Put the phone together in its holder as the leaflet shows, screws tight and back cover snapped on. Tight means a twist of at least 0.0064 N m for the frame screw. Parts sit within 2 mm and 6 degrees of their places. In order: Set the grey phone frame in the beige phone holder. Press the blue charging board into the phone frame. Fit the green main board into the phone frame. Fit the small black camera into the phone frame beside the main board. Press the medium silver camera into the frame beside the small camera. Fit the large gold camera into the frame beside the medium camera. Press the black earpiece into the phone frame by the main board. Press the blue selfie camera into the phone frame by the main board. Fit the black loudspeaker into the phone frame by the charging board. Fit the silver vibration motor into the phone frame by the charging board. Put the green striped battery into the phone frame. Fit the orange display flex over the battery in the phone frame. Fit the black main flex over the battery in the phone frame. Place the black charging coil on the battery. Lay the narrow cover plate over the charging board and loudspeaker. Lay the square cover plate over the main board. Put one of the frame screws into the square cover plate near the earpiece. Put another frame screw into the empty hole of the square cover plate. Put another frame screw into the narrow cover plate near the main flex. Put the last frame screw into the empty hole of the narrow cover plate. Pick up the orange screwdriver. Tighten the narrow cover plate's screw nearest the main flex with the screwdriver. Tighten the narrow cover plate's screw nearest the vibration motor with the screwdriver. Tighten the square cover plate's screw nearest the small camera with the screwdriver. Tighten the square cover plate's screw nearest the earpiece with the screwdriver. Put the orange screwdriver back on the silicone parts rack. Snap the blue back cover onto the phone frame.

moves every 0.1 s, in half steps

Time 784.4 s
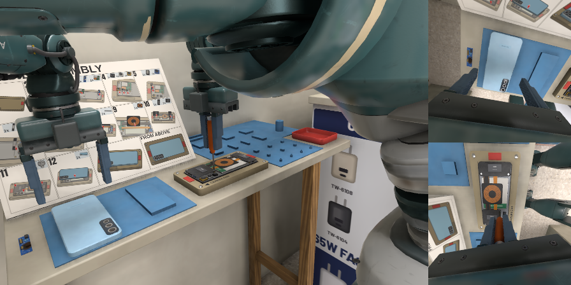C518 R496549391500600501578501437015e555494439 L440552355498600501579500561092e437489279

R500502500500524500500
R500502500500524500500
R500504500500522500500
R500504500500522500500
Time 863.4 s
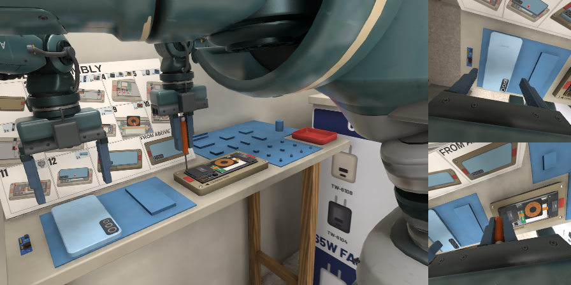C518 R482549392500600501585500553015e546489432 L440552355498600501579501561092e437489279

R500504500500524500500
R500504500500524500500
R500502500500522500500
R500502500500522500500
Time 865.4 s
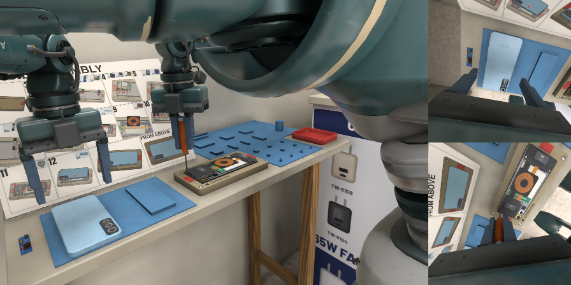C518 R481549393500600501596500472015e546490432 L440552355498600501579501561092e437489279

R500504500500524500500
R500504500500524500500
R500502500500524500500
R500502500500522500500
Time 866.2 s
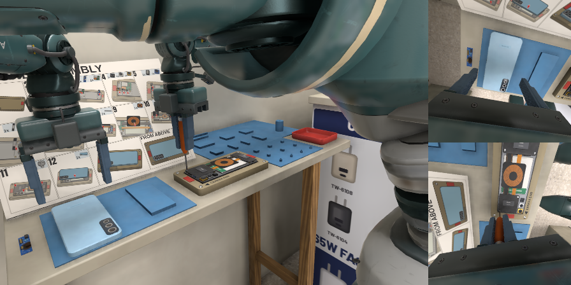C518 R481549393501600501581500442015e546490432 L440552354498600501579501561092e437489279

R500504500500522500500
R500502500500524500500
R500502500500524500500
R500504500500524500500
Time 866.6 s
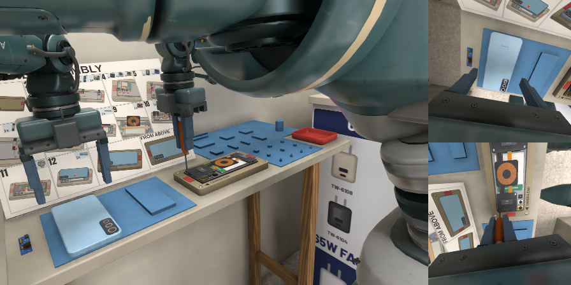C518 R481549393501600501572500430015e546490432 L440552354498600501579500561092e437489279

R500504500500524500500
R500502500500522500500
R500502500500522500500
R500504500500524500500
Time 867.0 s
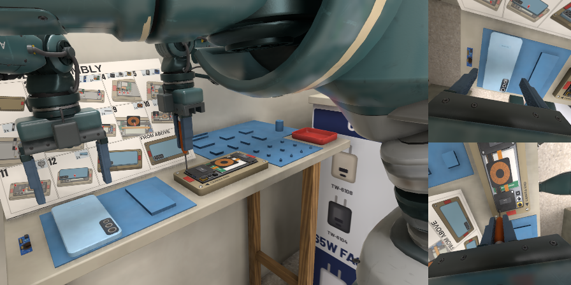C518 R481549394501600500558500418015e546490432 L440552355498600501579500561092e437489279

R500502500500524500500
R500502500500522500500
R500504500500524500500
R500502500500524500500
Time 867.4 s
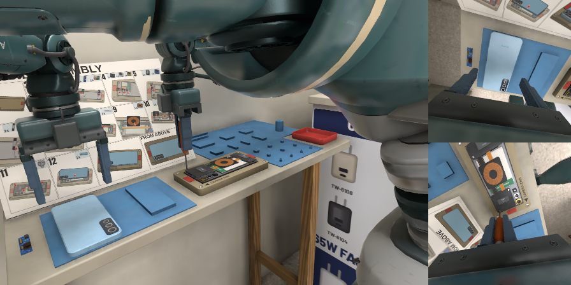C518 R481549394501600500543500410015e546490432 L440552354498600501579500561092e437489279

R500502500500524500500
R500504500500522500500
R500502500500522500500
R500502500500524500500
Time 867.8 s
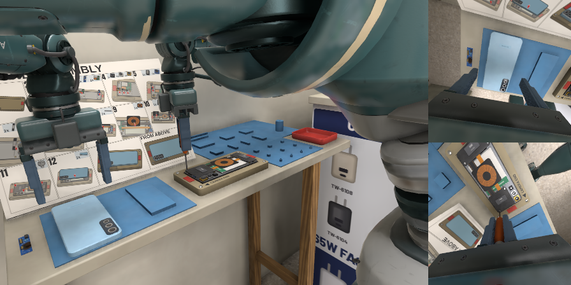C518 R481549394501600500527500404015e546490432 L440552354498600501579500561092e437489279

R500504500500524500500
R500502500500524500500
R500502500500522500500
R500504500500522500500
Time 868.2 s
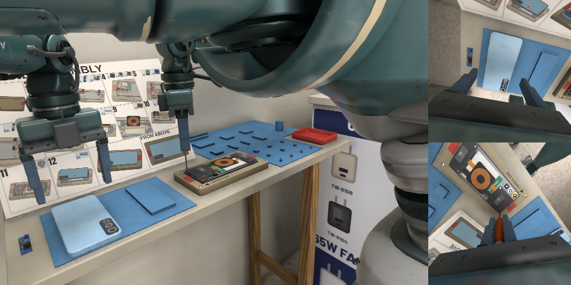C518 R481549394501600500510500401015e546490432 L440552355498600501579500561092e437489279

R500502500500524500500
R500502500500524500500
R500502500500524500500
R500504500500522500500
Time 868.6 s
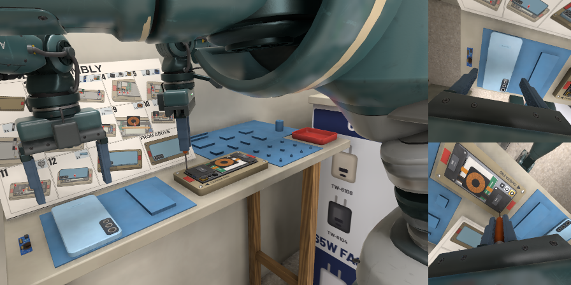C518 R481549394501600500493500400015e547490432 L440552355498600501579500561092e437489279

R500502500500518500500
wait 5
R500504500
hold
hold
hold
R498502499
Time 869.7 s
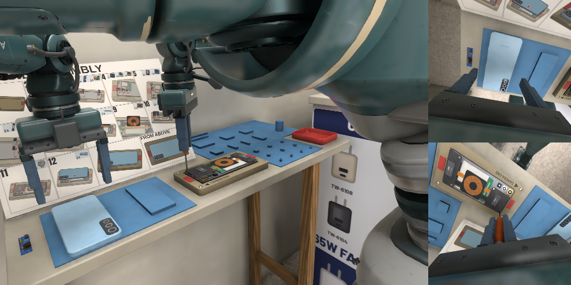C518 R481549394500600500485500401015e547490432 L440552354498600501579500561092e437489279

R498502499500504500500
R498502499500512500500
R498502499500516500500
R498502499500518500500
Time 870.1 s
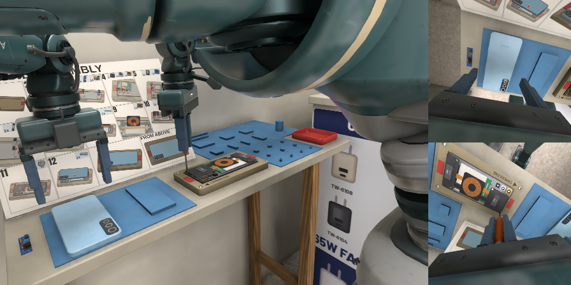C518 R481549394501600500480500402015e546490432 L440552355498600501579501561092e437489279

R498502499500518500500
R500502500499518502500
R500502500499518502500
R498502499500518500500
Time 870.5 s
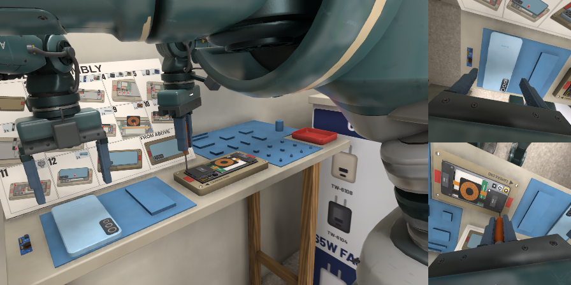C518 R482549394500600500467500405015e547490432 L440552354498600501579500561092e437489279

R498502499500518500500
R498502499500518500500
R498502499500518500500
R498502499500518500500
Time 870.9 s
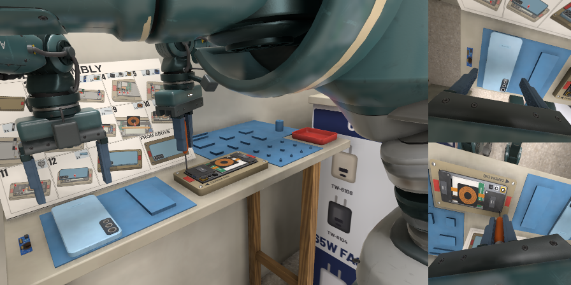C518 R482549394501600500454500411015e546490432 L440552355498600501579501561092e437489279

R500502500499518502500
R500502500499518502500
R498502499500518500500
R498504499500518500500
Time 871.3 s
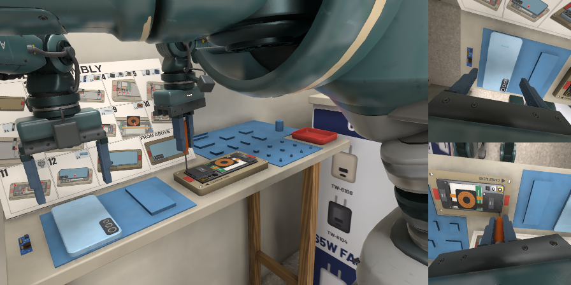C518 R482549394500600500443500418015e546491432 L440552355498600501579501561092e437489279

R498502499500518500500
R498502499500520500500
R498502499500518500500
R500502500499518502500
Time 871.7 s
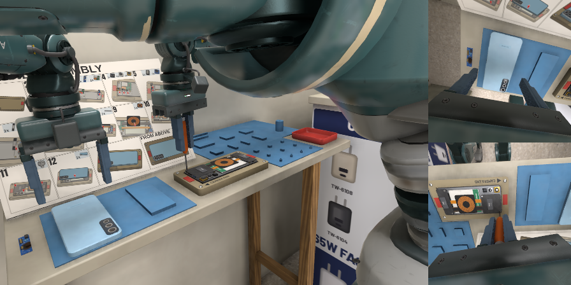C518 R482549394501600500432501427015e546490432 L440552355498600501579501561092e437489279

R499502502497518500500
R497502500498518499500
R498502499500518500500
R500502497502518501500
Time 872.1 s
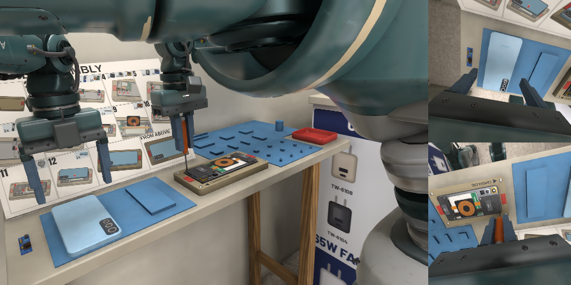C518 R482549394501600499423500436015e546491432 L440552355498600501579500561092e437489279

R500502500499518502500
R498502499500518500500
R498502499500518500500
R498502499500518500500
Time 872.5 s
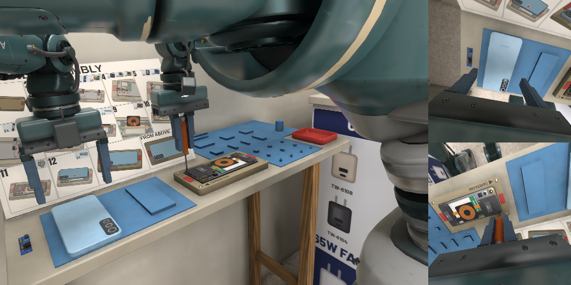C518 R482549394501600500416500445015e546491432 L440552355498600501579501561092e437489279

R500502500499518502500
R500502500499518502500
R498502499500518500500
R498504499500518500500
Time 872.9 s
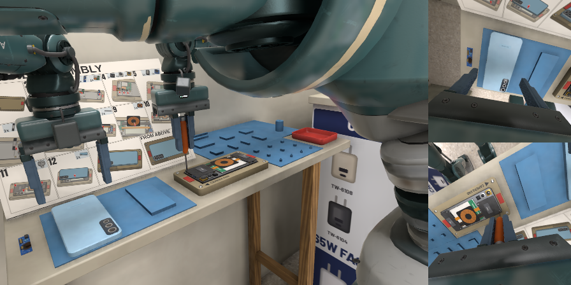C518 R482549394500600500409500458015e546491432 L440552355498600501579501561092e437489279

R498502499500518500500
R499502502497518500500
R497502500498520499500
R498502499500520500500
